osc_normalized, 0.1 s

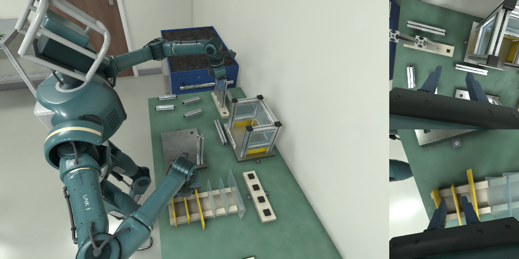R 346 -288 96, 0 14 -99, 100 0 0, 32. L 613 165 236, 25 0 -97, -1 -100 0, 52. Base. Camera 302 -679 857, 14 67 -73, 98 -21 0

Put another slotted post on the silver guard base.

[0.000, 0.000, 0.000, 0.000, 0.000, 0.000, 0.41, 0.071, 0.117, 0.002, 0.000, 0.000, 0.000, 0.11, 0.000, 0.000, 0.000]
